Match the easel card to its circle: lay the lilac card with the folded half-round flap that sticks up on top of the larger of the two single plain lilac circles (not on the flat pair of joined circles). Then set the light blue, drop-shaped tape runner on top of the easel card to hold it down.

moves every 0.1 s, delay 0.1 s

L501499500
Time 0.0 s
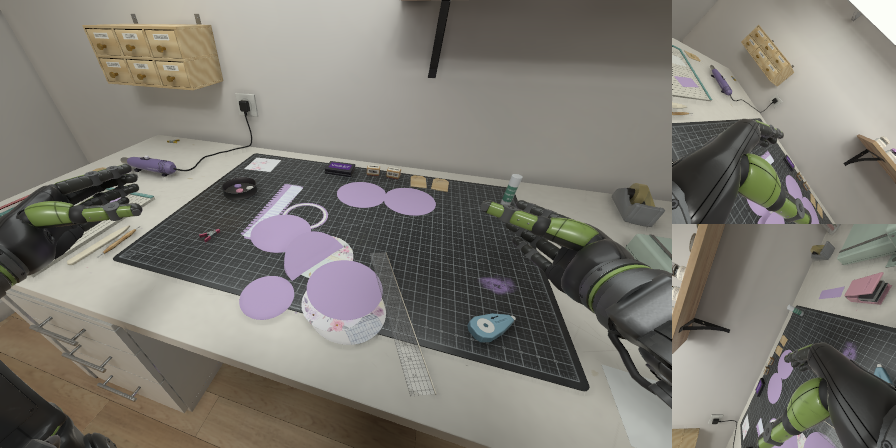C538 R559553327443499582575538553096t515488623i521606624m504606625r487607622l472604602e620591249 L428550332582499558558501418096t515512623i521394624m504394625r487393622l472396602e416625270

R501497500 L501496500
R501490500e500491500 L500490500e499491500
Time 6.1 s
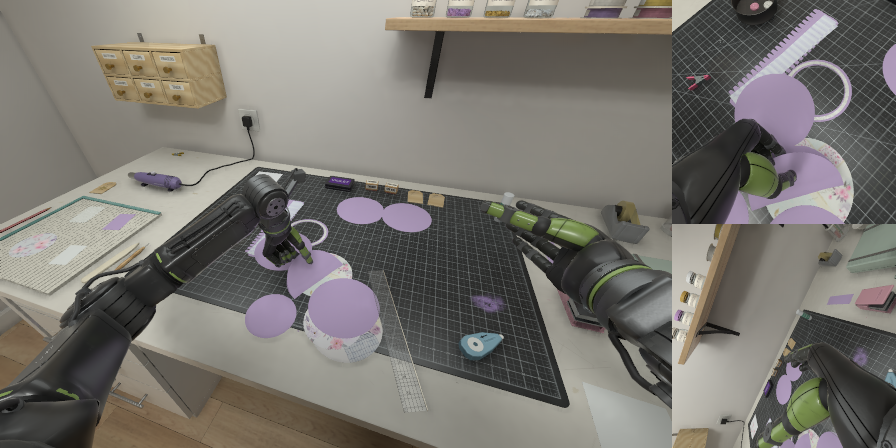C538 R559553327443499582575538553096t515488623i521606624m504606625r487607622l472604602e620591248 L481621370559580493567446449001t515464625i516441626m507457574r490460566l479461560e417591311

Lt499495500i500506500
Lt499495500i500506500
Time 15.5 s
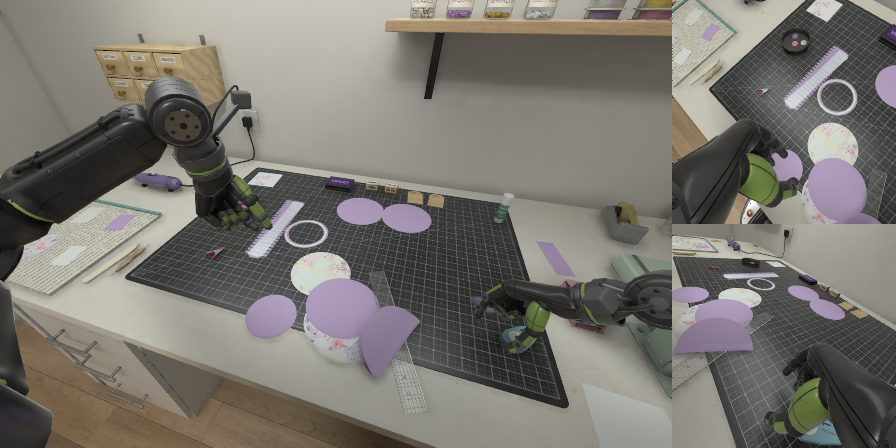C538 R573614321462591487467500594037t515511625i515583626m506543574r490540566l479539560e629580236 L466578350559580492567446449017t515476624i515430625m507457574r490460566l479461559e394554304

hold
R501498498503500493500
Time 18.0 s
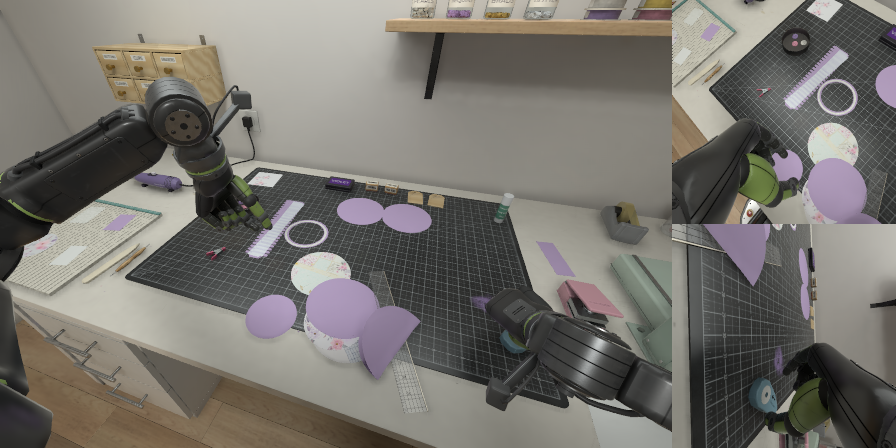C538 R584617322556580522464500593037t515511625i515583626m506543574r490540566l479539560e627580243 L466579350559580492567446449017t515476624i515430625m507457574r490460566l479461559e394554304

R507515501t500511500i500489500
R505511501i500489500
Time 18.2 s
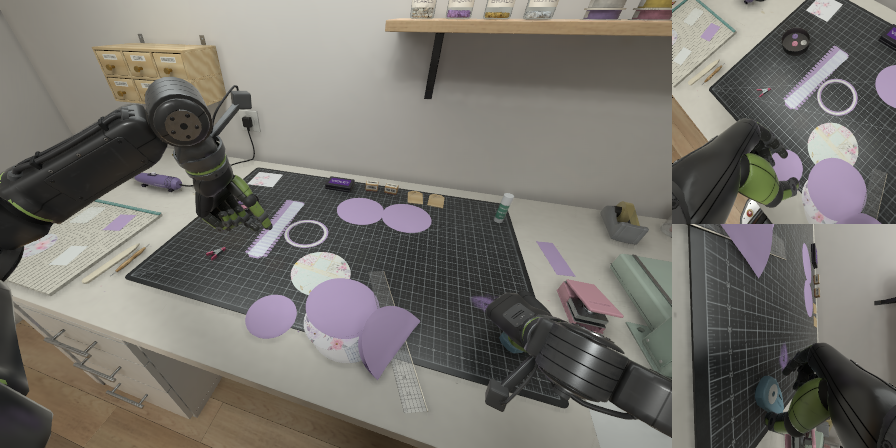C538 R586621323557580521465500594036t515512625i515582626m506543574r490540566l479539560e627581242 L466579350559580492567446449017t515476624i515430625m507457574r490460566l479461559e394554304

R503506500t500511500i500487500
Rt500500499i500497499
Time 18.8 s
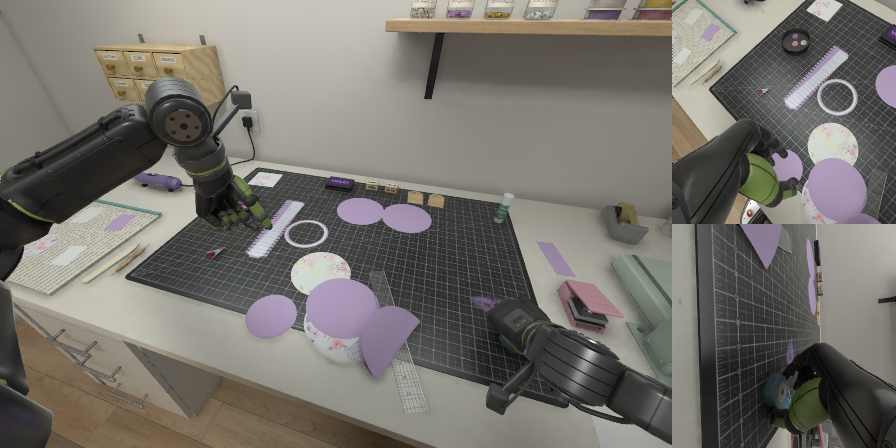C538 R588624323557580521465500594024t515519624i515572626m506543573r490540565l479539559e627582241 L466579350559580492567446449017t515476624i515430625m507457574r490460566l479461559e394554304

Rm500500497r500500497l501501497
Rm500500497
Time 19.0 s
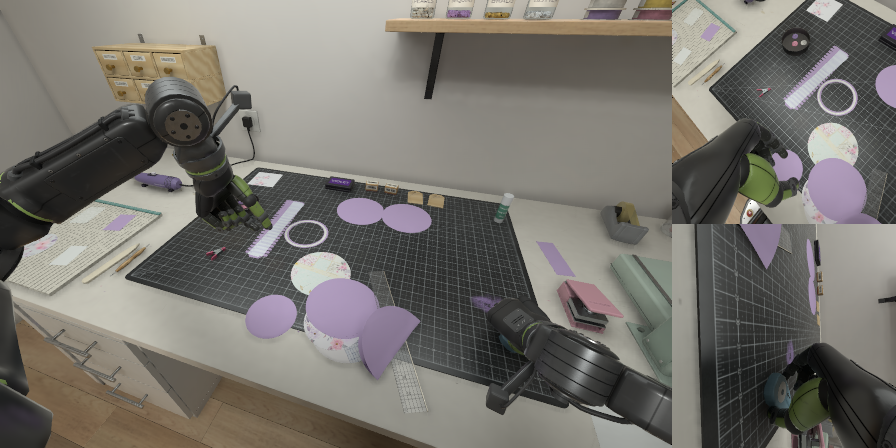C538 R588624323557580521465500594023t515519624i515572626m506543571r490540563l479539557e627582241 L466579350559580492567446449017t515476624i515430625m507457574r490460566l479461559e394554304

R500497499
R498487500t501506499m500500497r500501498l500501498
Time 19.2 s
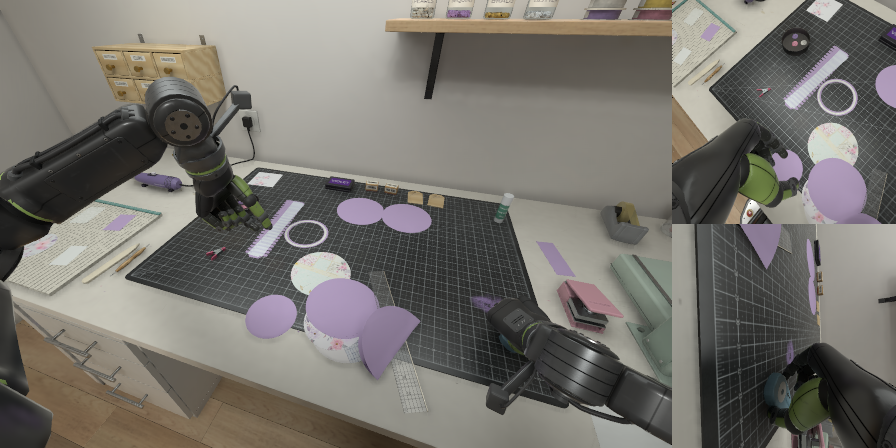C538 R588624323557580521465500594023t515519624i515572626m506543569r490540561l479540555e627582241 L466579350559580492567446449017t515476624i515430625m507457574r490460566l479461559e394554304

R497474500
R491463501500497501500
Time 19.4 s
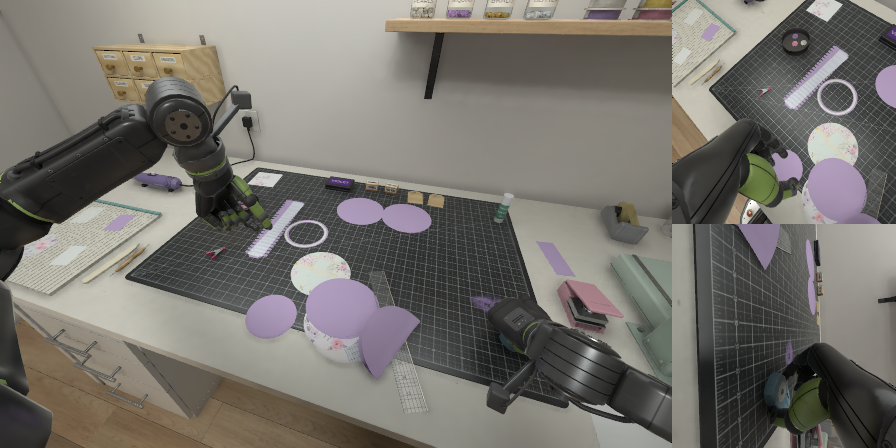C538 R587622323557580521465500594023t515519624i515572626m506543568r491540561l479540555e627581242 L466579350559580492567446449017t515476624i515430625m507457574r490460566l479461559e394554304

R484459501500494501500
R473464503500490500500
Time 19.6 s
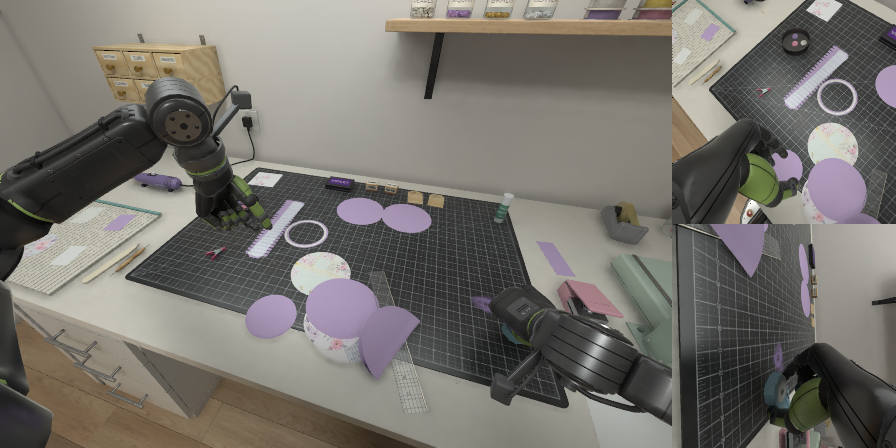C538 R585615324556580522463500593023t515519624i515572626m506543567r491541560l479541554e627578243 L466579350559580492567446449017t515476624i515430625m507457574r490460566l479461559e394554304

R463473505500487500500
R456484507500485500500e489487529
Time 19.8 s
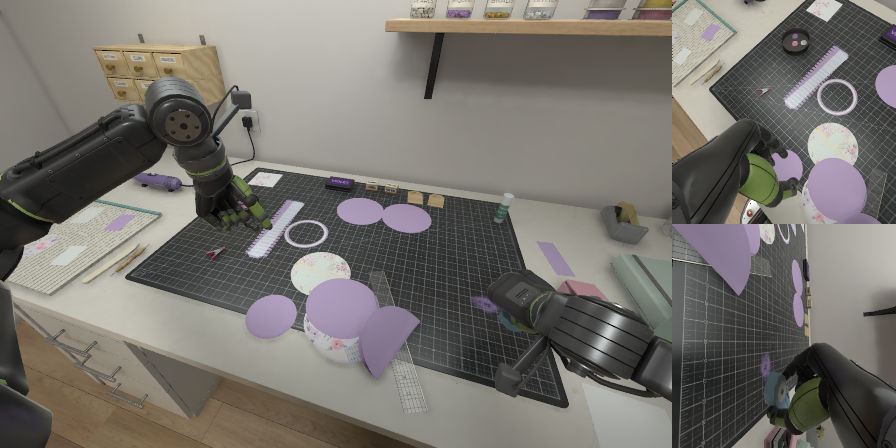C538 R580607325554580526457500590023t515519624i515572626m506543566r491541559l479541553e626575247 L466578350559580492567446449017t515476624i515430625m507457574r490460566l479461559e394554304

R452493507500485500500e487482531 Le500498498
R452498507500485500500e486482530
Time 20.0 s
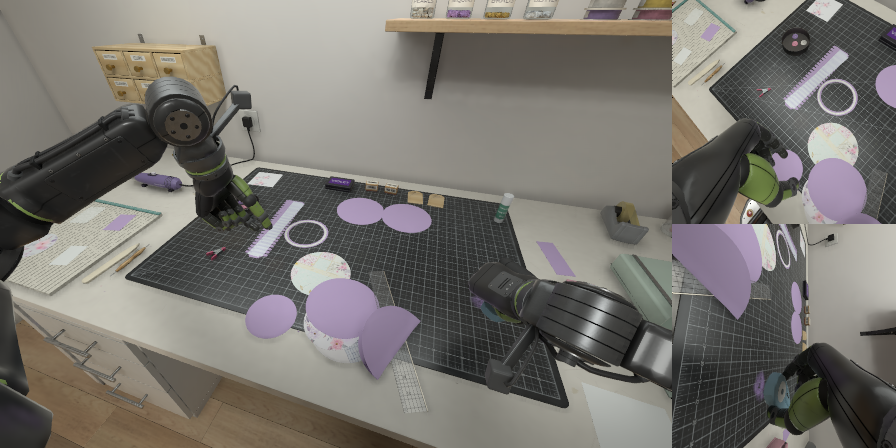C538 R570603327551580532447500585023t515519624i515572626m506543566r491541559l479541553e624573253 L466578350559580492567446449017t515476624i515430625m507457574r490460566l479461559e394554304

R452498507501485500500e484481529
R452499507500485501500e481487528
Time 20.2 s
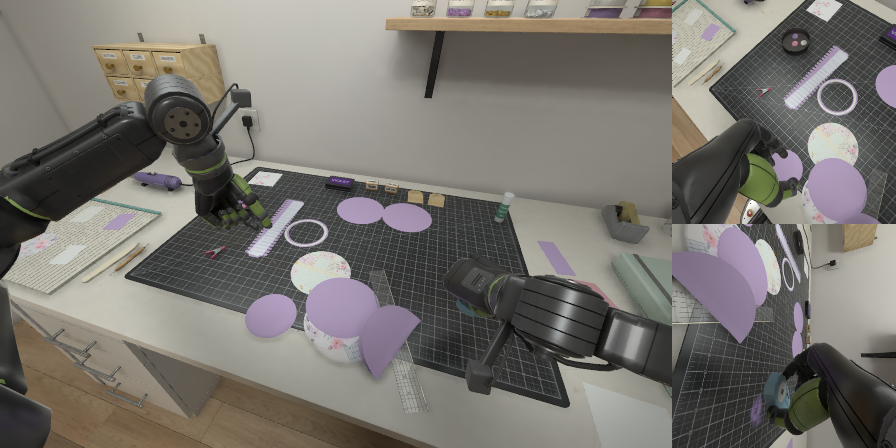C538 R559602328547580538438500578023t515519624i515572626m506543566r491541559l479541553e621568260 L466578350559580492567446449017t515476624i515430625m507457574r490460566l479461559e394553304

R452499507500485501500e480484527
R452499507500485501500e477479527
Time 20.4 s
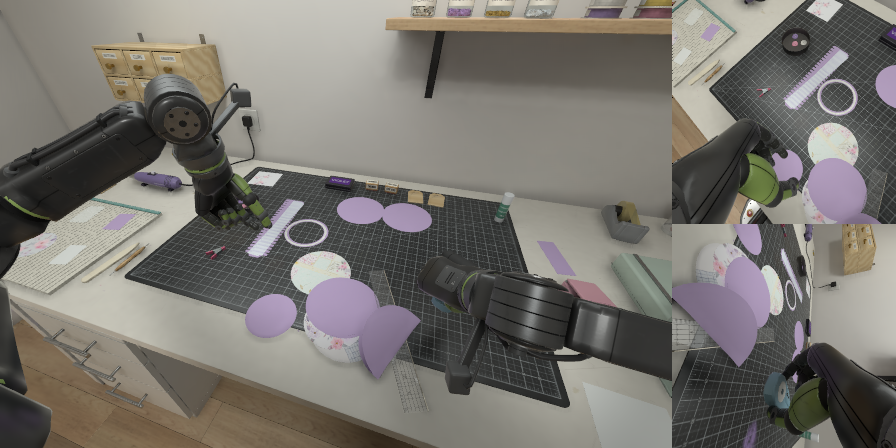C538 R548602330542580543429500571023t515519624i515572626m506543566r491541559l479541553e617565266 L466578350559580492567446449017t515476624i515430625m507457574r490460566l479461559e394553304

R452499507500485500500e475473526 Le500500500
R453501507501485500500e473474524
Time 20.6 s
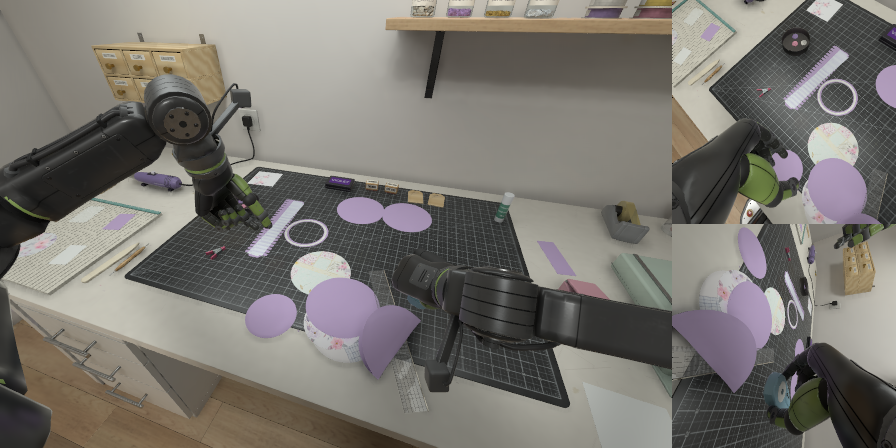C538 R537602332537580547422500562023t515519624i515572626m506543566r491541559l479541553e611560273 L466578350559580492567446449017t515476624i515430625m507457574r490460566l479461559e394553303

R454503507501485501500e473477521
R456507506500485501500e471478519
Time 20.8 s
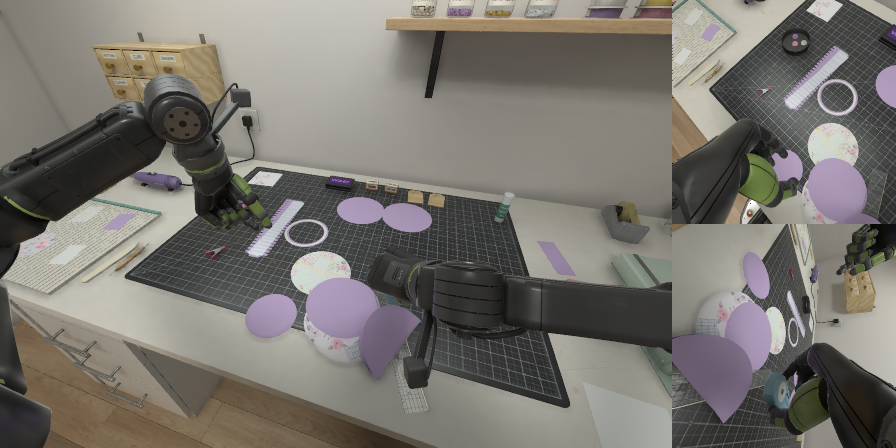C538 R527602334532580551415500553023t515519624i515572626m506543566r491541559l479541553e605554278 L466578350559580492567446449017t515476624i515430625m507457574r490460566l479461559e394553303

R459509506500486501500e470479517
R465510505500490501500e470486515
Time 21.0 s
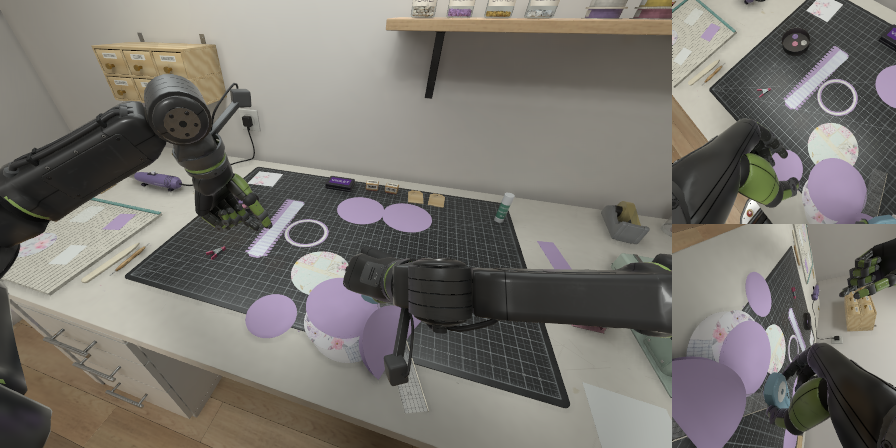C538 R516604336526580554410500543023t515519624i515572626m506543566r491541559l479541553e599549282 L466578350559580492567446449017t515476624i515430625m507457574r490460566l479461559e394553303

R472508504500495501500
R484505502
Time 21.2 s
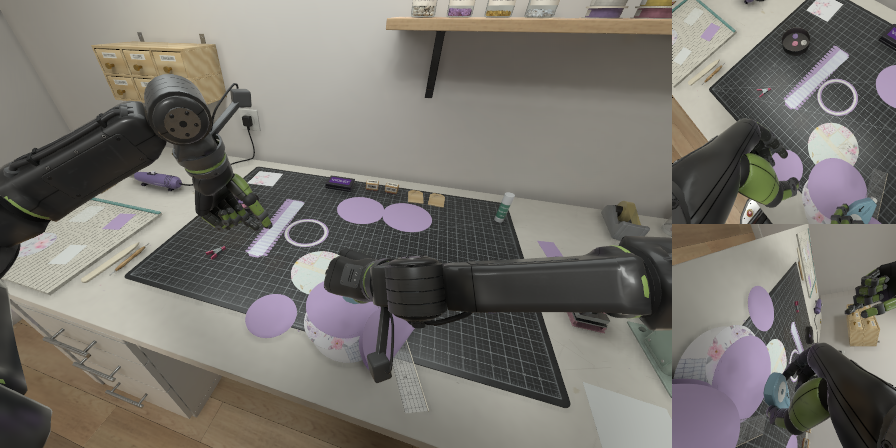C538 R508606337521580556406500535023t515519624i515572626m506543566r491541559l479541553e592545286 L466578349559580492567446449017t515476624i515430625m507457574r490460566l479461559e395553303

hold
hold
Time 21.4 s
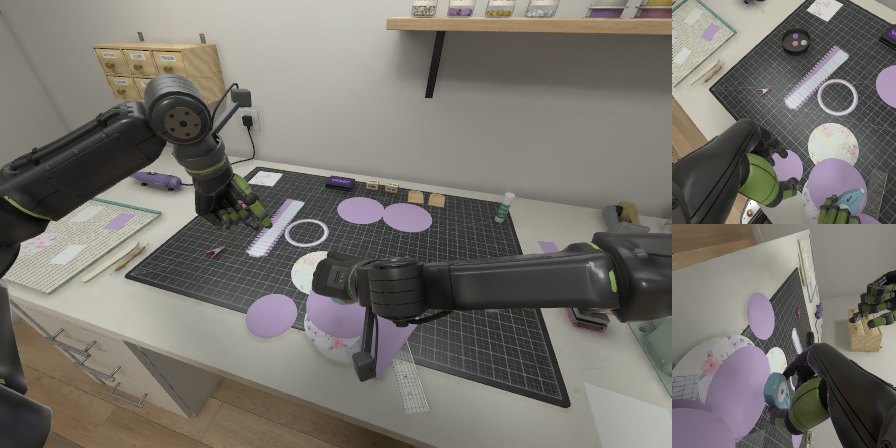C538 R504608338520580556406500534023t515519624i515572626m506543566r491541559l479541553e589546287 L466578349559580492567446449017t515476624i515430625m507457574r490460566l479461559e395553303

R501498498501499500500
hold
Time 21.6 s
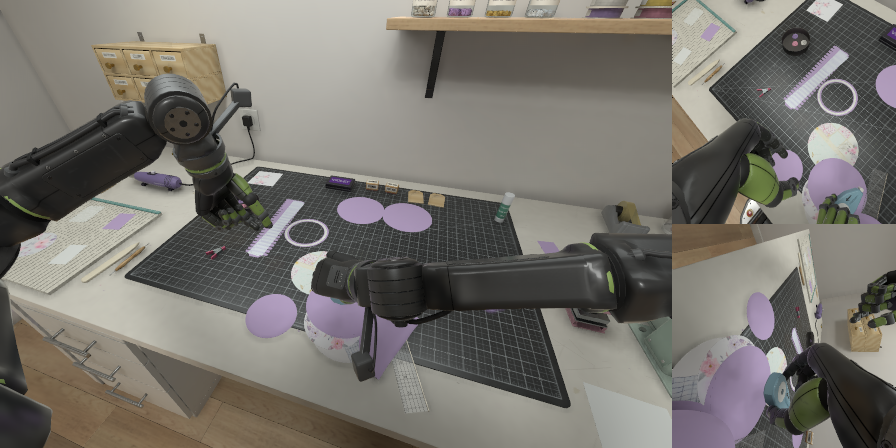C538 R504608338520580556406500534023t515519624i515572626m506543566r491541559l479541553e588546287 L466578349559580492567446449017t515476624i515430625m507457574r490460566l479461559e395553304

R501500499
R501507500
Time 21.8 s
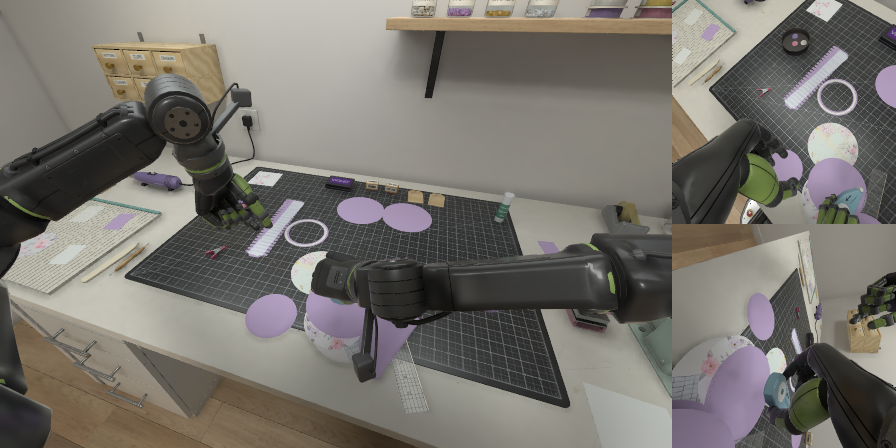C538 R504608338520580557406499533023t515519624i515572626m506543566r491541559l479541553e588546288 L466578349559580492567446449017t515476624i515430625m507457574r490460566l479461559e395553304

R500515500
R499519499
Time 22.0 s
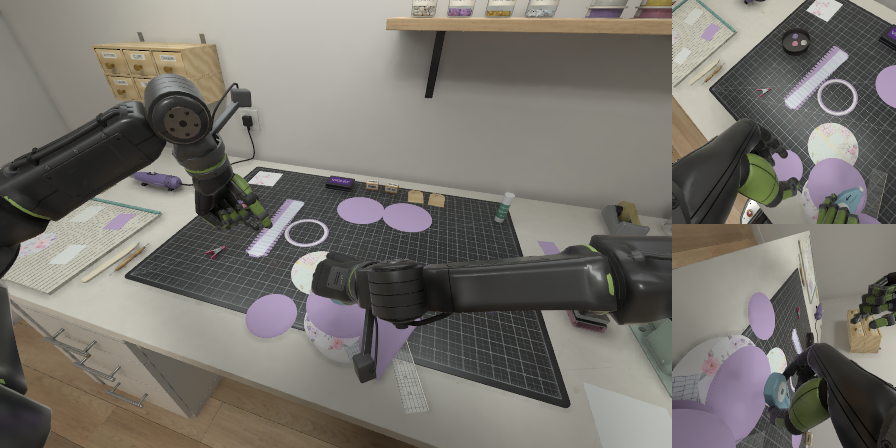C538 R504609338520580557406500533023t515519624i515572626m506543566r491541559l479541553e589548288 L466578350559580492567446449017t515476624i515430625m507457574r490460566l479461559e395553304

R499519499500499500500
R500518499
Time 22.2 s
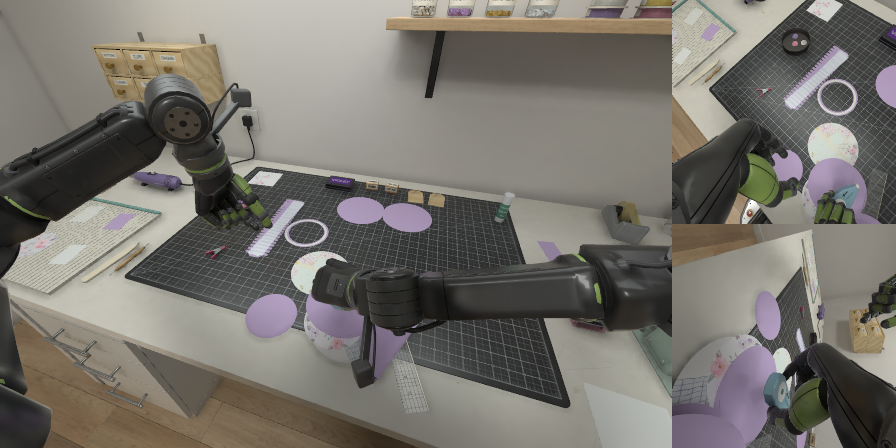C538 R504614338520580557406500533023t515519624i515572626m506543566r491541559l479541553e588551288 L466578350559580492567446449017t515476624i515430625m507457574r490460566l479461559e395553303

R500516499
R500513499
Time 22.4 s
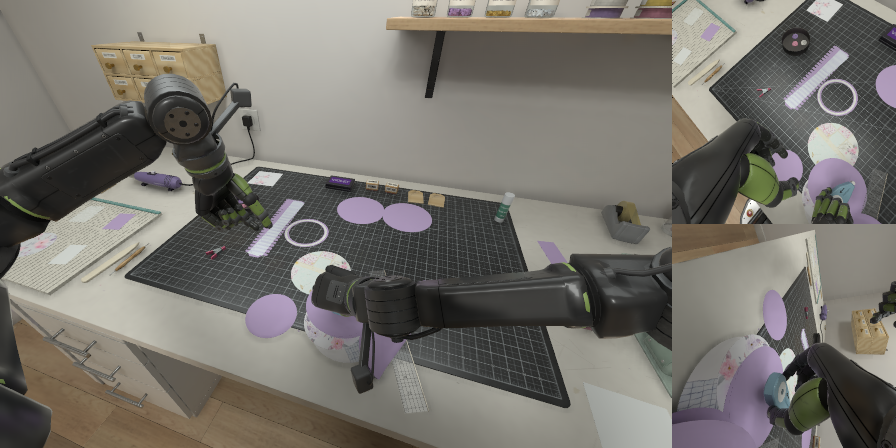C538 R503618339519580557405500533023t515519624i515572626m506543566r491541559l479541553e588554289 L466578349559580492567446449017t515476624i515430625m507457574r490460566l479461559e395553303

R500508499t500504499i501495499
R500504499t500501500i500498500
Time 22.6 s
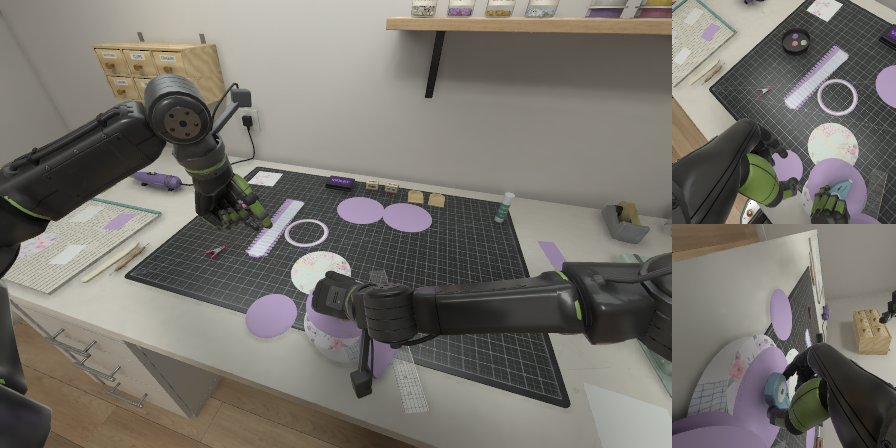C538 R503621339519580557405500532023t515519624i515572626m506543566r491541559l479541553e587557289 L466578349559580492567446449017t515476624i515430625m507457574r490460566l479461559e395553303

Rt500499500i500501500
Rt500497500i500504500
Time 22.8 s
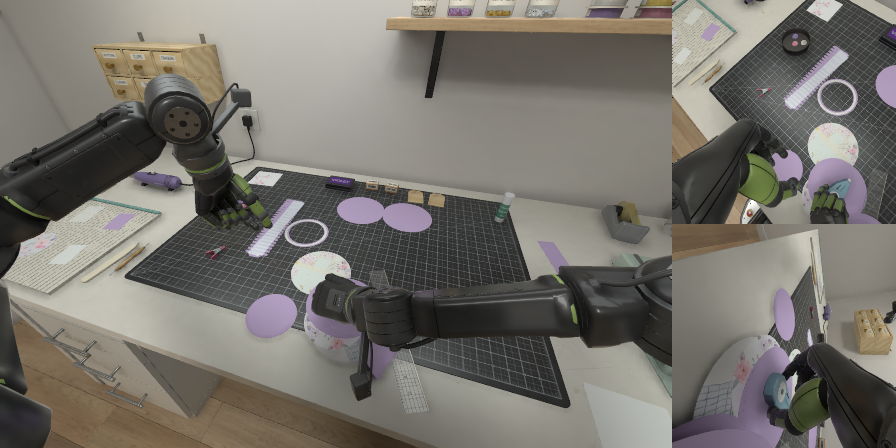C538 R503622338519580557405500532024t515518624i515572626m506543566r491541559l479541553e587558289 L466578349559580492567446449017t515476624i515430625m507457574r490460566l479461559e395553303

Rt500495500i500505500
Rt500491500i500511500m500500504r500500502l500499502
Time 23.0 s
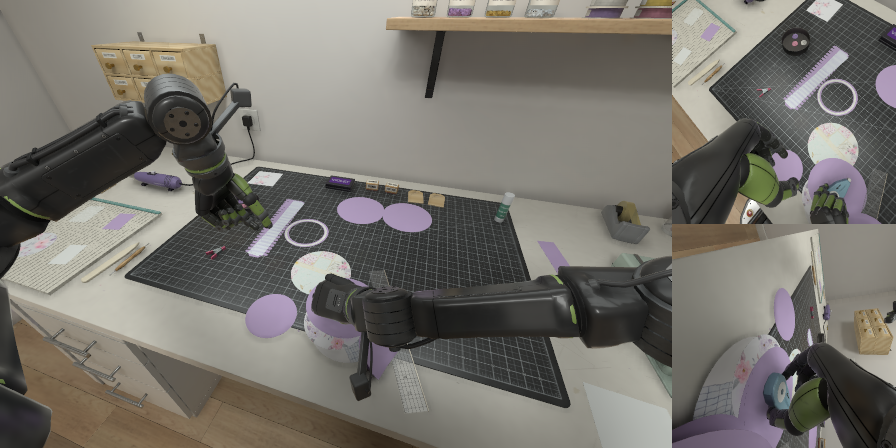C538 R503623339519580557405500532026t515517624i515574626m506543566r491541559l479541553e587558289 L466578349559580492567446449017t515476624i515430625m507457574r490460566l479461559e395553303

Rt500494500i500508500m500500506r500498503l500498503
Rt500497500m500500506r500498503
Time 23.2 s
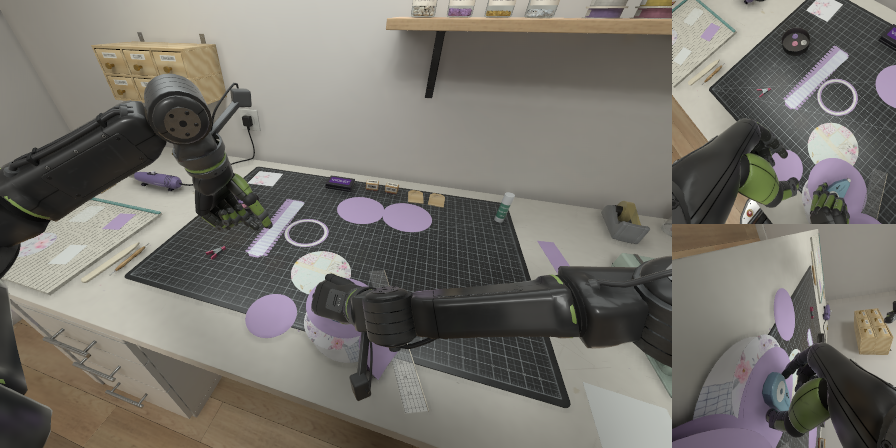C538 R503622339519580557405500532032t515513624i515578626m506543567r491541560l479541554e587558289 L466578349559580492567446449017t515476624i515430625m507457574r490460566l479461559e395553303

Rm500500504r500499503l500499503
hold
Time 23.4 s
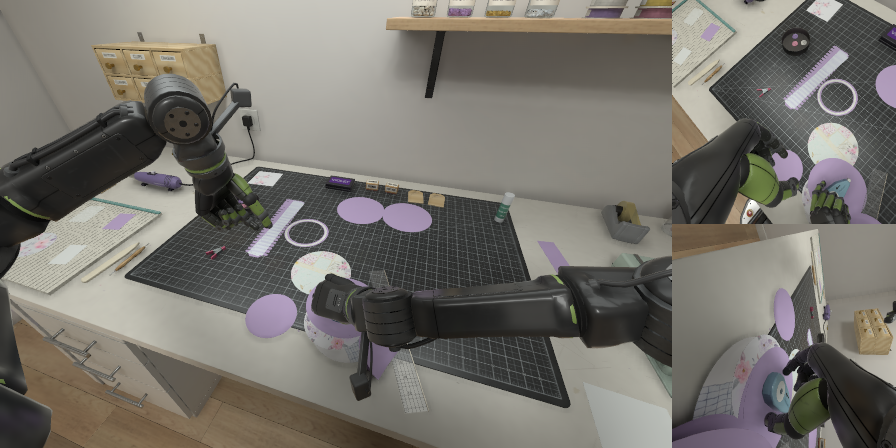C538 R503622339519580557405500532038t515510624i515583626m506543572r491539562l479539556e587558289 L466578349559580492567446449017t515476624i515430625m507457574r490460566l479461559e395553303

hold
Rr499500502l500500502
Rm500500501
Rr500501501
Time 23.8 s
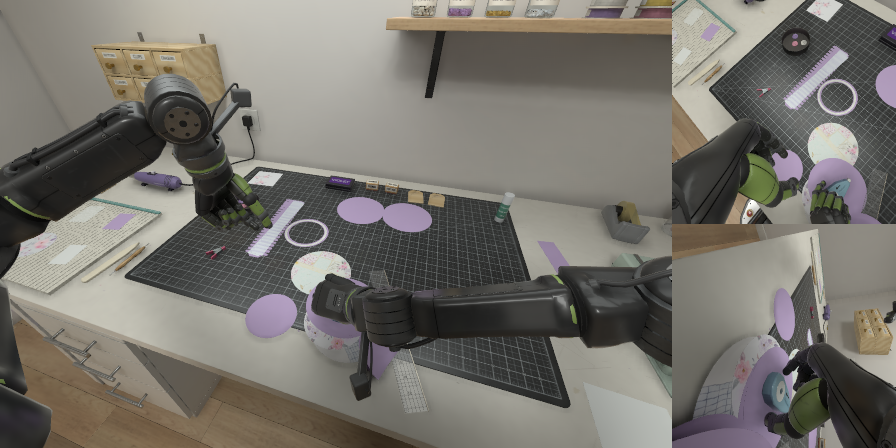C538 R503622339519580557405500532038t515510624i515583626m506543574r490539565l478539559e587558289 L466578349559580492567446449017t515476624i515430625m507457574r490460566l479461559e395553303

Rr500501501
hold
hold
R501499498
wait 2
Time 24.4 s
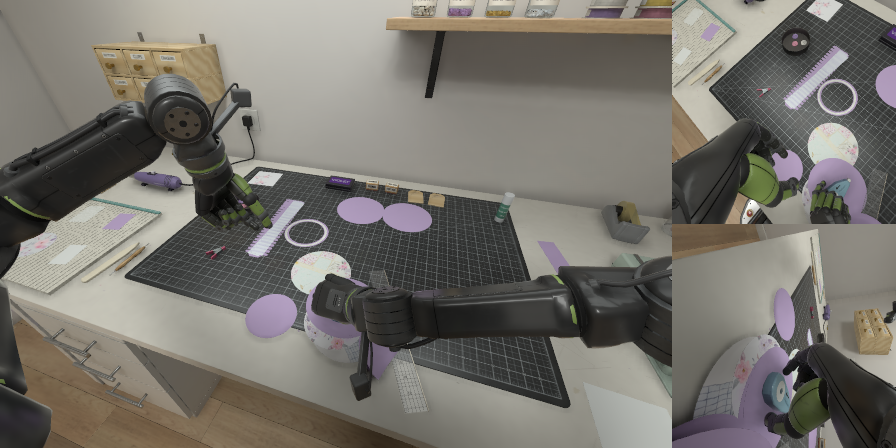C538 R503622338519580557405500532038t515510624i515583626m506543574r490540566l478539560e587558289 L466578349559580492567446449017t515476624i515430625m507457574r490460566l479461559e395553303

hold
R501489498
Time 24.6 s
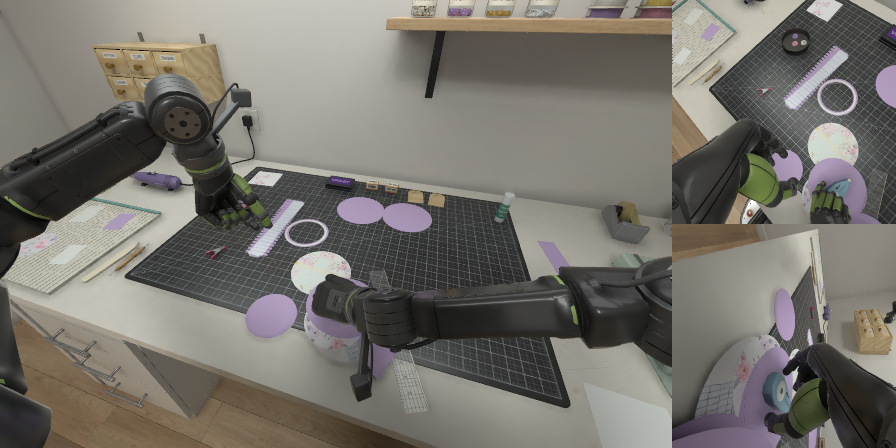C538 R503622338519580557405500532038t515510624i515583626m506543574r490540566l478539560e587558289 L466578349559580492567446449017t515476624i515430625m507457574r490460566l479461559e395553303

R500477496t500495500i500505500
R499467494
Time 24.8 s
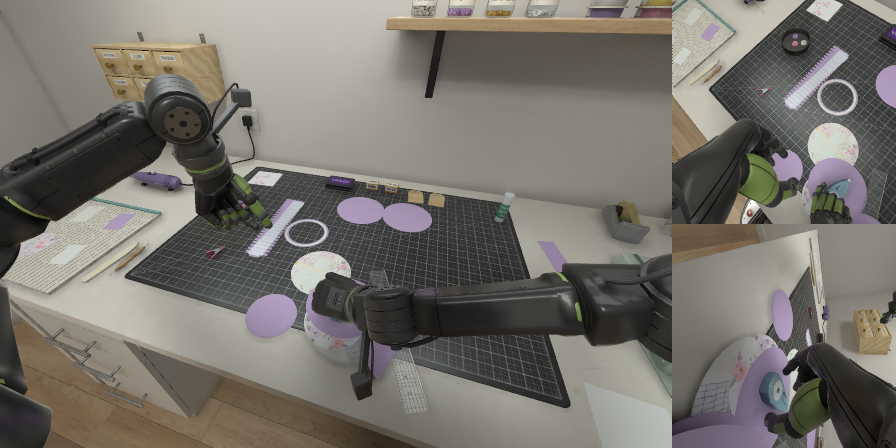C538 R503619338519580557405500533038t515510624i515583626m506543574r490540566l478539560e587556289 L466578349559580492567446449017t515476624i515430625m507457574r490460566l479461559e395553303

R498462491t500496500
R497457490
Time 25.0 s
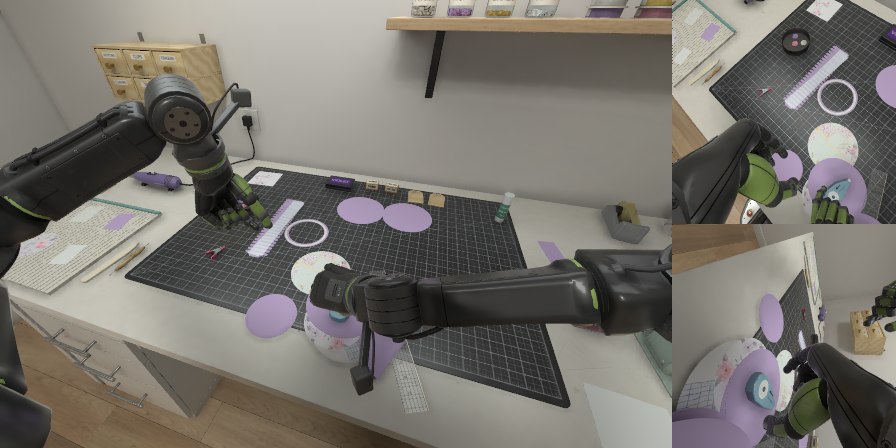C538 R503612337519580557405500532044t515506624i515587626m506543574r490540566l478539560e588551288 L466578349559580492567446449017t515476624i515430625m507457574r490460566l479461559e395553303

R496456488
R497460488
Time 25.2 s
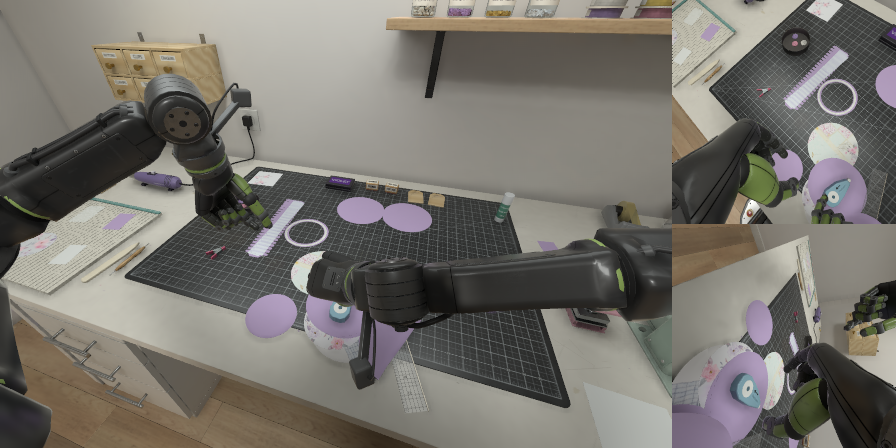C538 R502603334519580557405499532044t515506624i515588626m506543574r490540566l478539560e588544287 L466578349559580492567446449017t515476624i515430625m507457574r490460566l479461559e395553303

R498467490
R499480494
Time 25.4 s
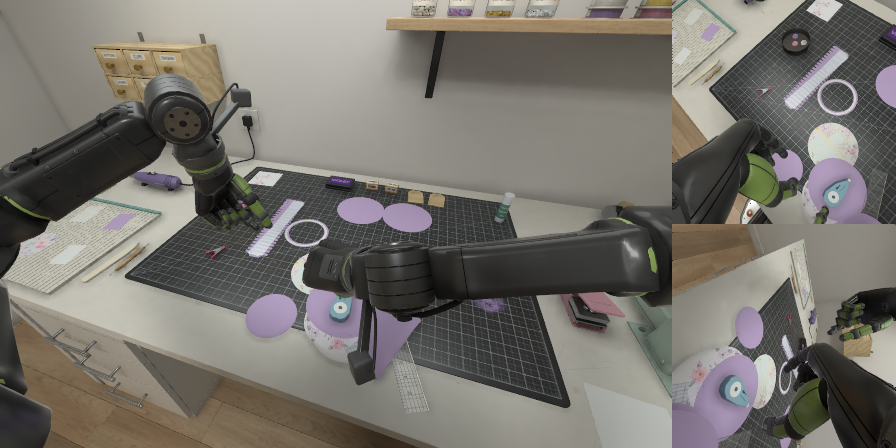C538 R501595332519580557405499532045t515506624i515588626m506543574r490540566l478539560e588538286 L466578350559580492567446449017t515476624i515430625m507457574r490460566l479461559e395553304

hold
hold
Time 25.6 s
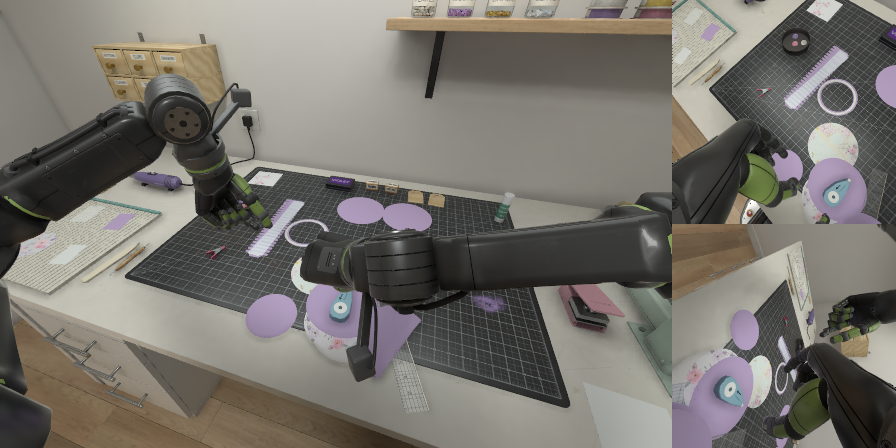C538 R501591331519580557405500532045t515506624i515588626m506543574r490540566l478539560e588534285 L466578350559580492567446449017t515476624i515430625m507457574r490460566l479461559e395553304

R500499499
hold
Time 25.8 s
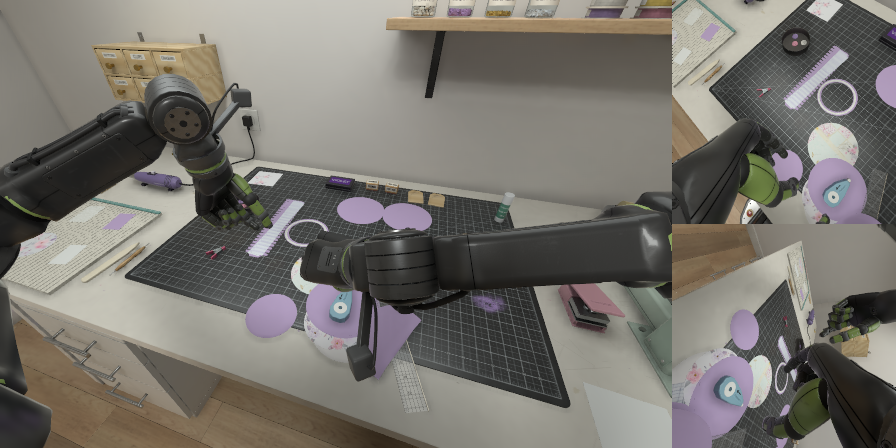C538 R501591331519580557405500532045t515506624i515588626m506543574r490540566l478539560e588534285 L466578350559580492567446449017t515476624i515430625m507457574r490460566l479461559e395553304

hold
hold
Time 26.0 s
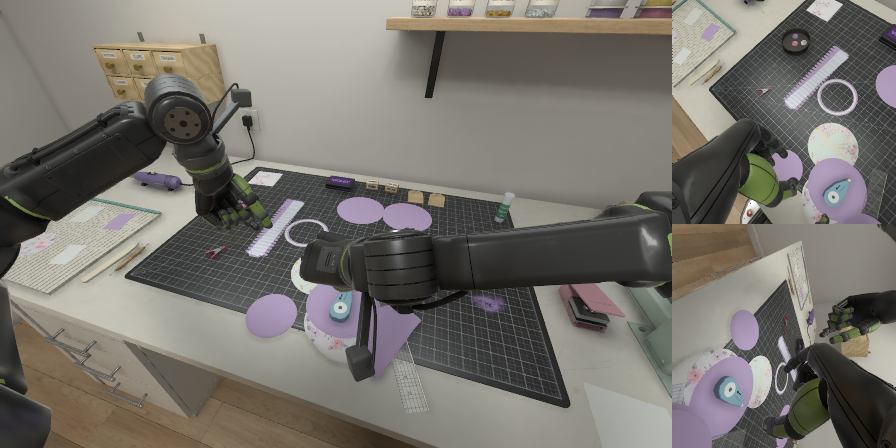C538 R501591331519580557405500532045t515506624i515588626m506543574r490540566l478539560e588534285 L466578350559580492567446449017t515476624i515430625m507457574r490460566l479461559e395553304

R501499499
hold
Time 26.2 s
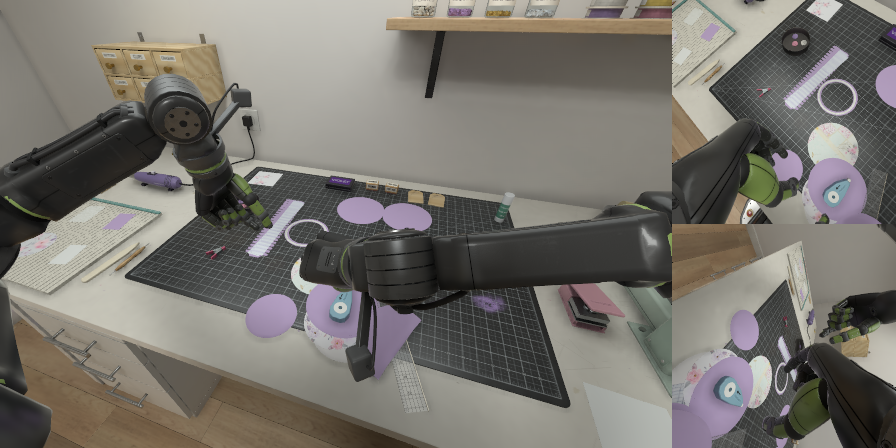C538 R501591331519580557405500532045t515506624i515588626m506543574r490540566l478539560e588534285 L466578350559580492567446449017t515476624i515430625m507457574r490460566l479461559e395553304

hold
hold
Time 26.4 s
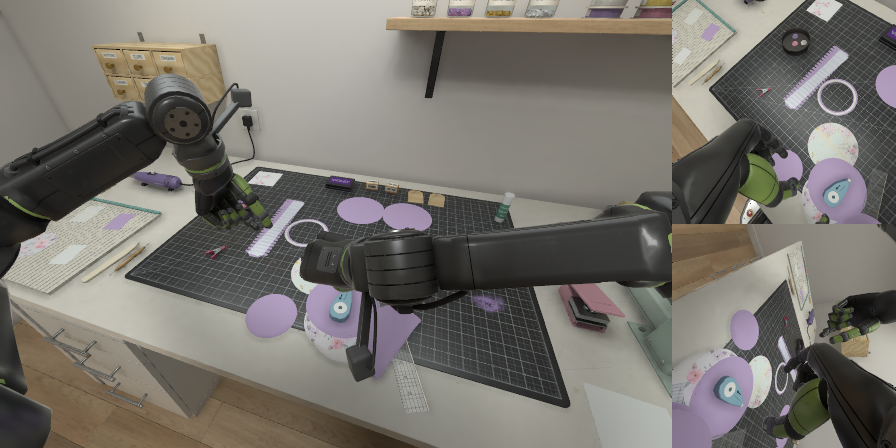C538 R501591331519580557405500532045t515506624i515588626m506543574r490540566l478539560e588534285 L466578350559580492567446449017t515476624i515430625m507457574r490460566l479461559e395553304

done
